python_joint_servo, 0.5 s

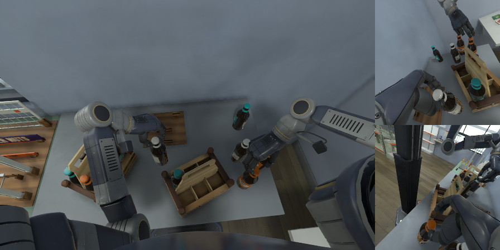R joints 78 75 -122 93 114 -73 -88, 262 -276 229, -31 -5 -95, -18 98 1, 48, tips 15 15 124, 24 78 125, 6 78 125, -10 41 66, -21 39 59. L joints -63 15 69 108 24 -103 -56, 379 76 268, -13 -8 -99, -51 86 0, 18, tips 15 -29 124, 24 -62 126, 6 -64 125, -10 -42 56, -22 -42 51. Torso joints 831. Base. Head -6 60. Camera 100 -8 855, 49 -5 -87, -10 -99 0
right.servo_j([1.358, 1.315, -2.130, 1.620, 1.991, -1.268, -1.533])
right.gripper.move(0.048)
right.move_thumb(0.015, 0.015, 0.124)
right.move_index(0.024, 0.078, 0.125)
right.move_middle(0.006, 0.078, 0.125)
right.move_ring(-0.010, 0.041, 0.066)
right.move_little(-0.021, 0.039, 0.059)
left.servo_j([-1.096, 0.262, 1.211, 1.878, 0.411, -1.800, -0.979])
left.gripper.move(0.018)
left.move_thumb(0.015, -0.029, 0.124)
left.move_index(0.024, -0.062, 0.126)
left.move_middle(0.006, -0.064, 0.125)
left.move_ring(-0.010, -0.042, 0.056)
left.move_little(-0.022, -0.042, 0.051)
torso.move(0.831)
base.move(0.000, 0.000, 0.000)
head.move(-0.100, 1.050)

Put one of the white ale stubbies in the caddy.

right.servo_j([1.359, 1.316, -2.129, 1.623, 1.991, -1.267, -1.532])
right.gripper.move(0.049)
right.move_index(0.024, 0.079, 0.125)
left.servo_j([-1.171, 0.375, 1.123, 1.839, 0.281, -1.743, -0.868])
left.gripper.move(0.004)
left.move_thumb(0.019, -0.052, 0.116)
left.move_index(0.021, -0.048, 0.120)
left.move_middle(0.006, -0.054, 0.121)
left.move_ring(-0.011, -0.042, 0.057)
head.move(-0.102, 1.049)
